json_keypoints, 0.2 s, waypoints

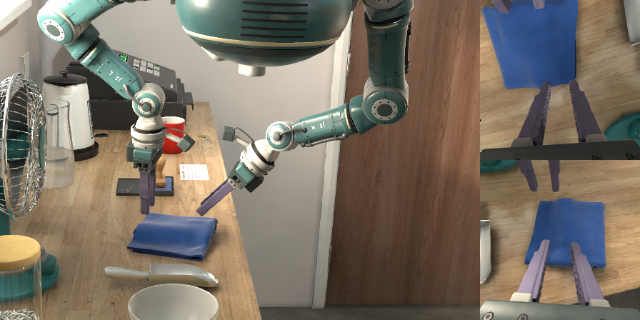R 226 67 98, 18 65 -74, 96 -26 0, 30. L 222 187 102, 11 0 -99, -96 26 -11, 28. Camera -1272 170 697, 94 -11 -31, -10 -99 5
{"right": {"points": [204.5, -10.7, 186.0, 201.6, 74.1, 97.6, 250.2, 60.9, 97.6]}, "left": {"points": [208.4, 187.2, 221.7, 198.8, 193.5, 99.9, 244.8, 180.9, 105.0]}}

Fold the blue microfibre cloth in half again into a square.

{"right": {"points": [178.4, -1.0, 159.2, 178.4, 81.7, 68.7, 226.5, 66.5, 68.8]}, "left": {"points": [211.8, 197.8, 197.0, 200.8, 202.4, 75.2, 246.2, 188.1, 80.0]}}
